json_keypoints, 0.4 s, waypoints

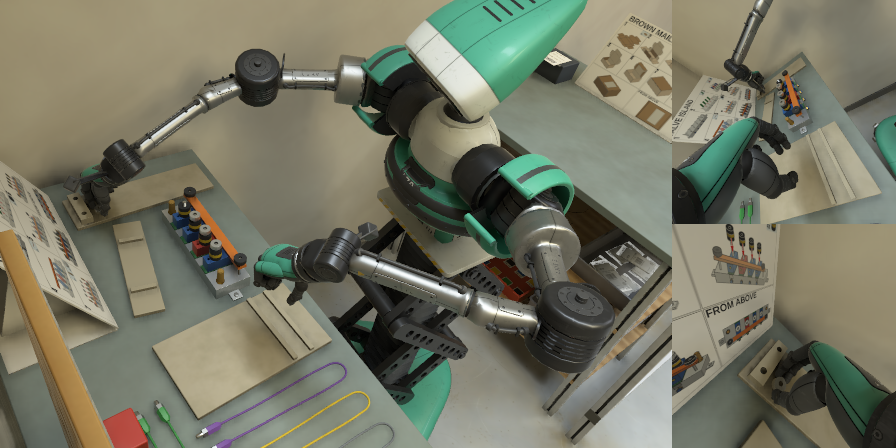R 657 -369 880, 0 0 -100, 28 -96 0, 16, tips 16 32 125, 24 63 125, 7 62 126, -10 40 62, -21 39 56. L 446 92 1012, 1 -1 -100, -28 96 -1, 34, tips 15 -23 124, 23 -71 125, 6 -71 125, -10 -40 66, -21 -39 60. Base. Camera 800 638 1801, -46 -57 -68, -85 50 16
{"right": {"points": [657.4, -368.7, 999.6, 652.3, -352.2, 879.6, 662.3, -386.4, 879.7], "thumb": [15.8, 31.6, 124.9], "index": [23.8, 62.9, 125.4], "middle": [6.6, 61.7, 126.1], "ring": [-9.7, 40.2, 62.3], "little": [-20.8, 39.3, 55.9]}, "left": {"points": [444.0, 93.5, 1132.3, 438.1, 118.0, 1012.0, 453.1, 66.6, 1012.7], "thumb": [15.0, -22.7, 124.1], "index": [23.4, -71.2, 125.2], "middle": [6.2, -71.1, 125.2], "ring": [-9.9, -40.2, 66.1], "little": [-21.0, -39.1, 59.8]}, "base": [0.0, 0.0, 0.000]}

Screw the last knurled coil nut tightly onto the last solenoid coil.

{"right": {"points": [652.9, -365.2, 1038.8, 649.8, -355.2, 918.7, 655.9, -376.2, 918.8], "thumb": [16.2, 40.8, 122.7], "index": [23.2, 59.3, 124.5], "middle": [5.7, 54.6, 123.1], "ring": [-9.6, 40.7, 58.1], "little": [-20.6, 39.7, 52.7]}, "left": {"points": [444.0, 93.5, 1132.1, 437.4, 118.2, 1011.8, 453.2, 67.1, 1012.4], "thumb": [15.1, -22.4, 124.1], "index": [23.4, -70.8, 125.1], "ring": [-10.0, -40.2, 65.9], "little": [-21.4, -39.4, 58.3]}, "base": [0.2, -0.4, 0.000]}
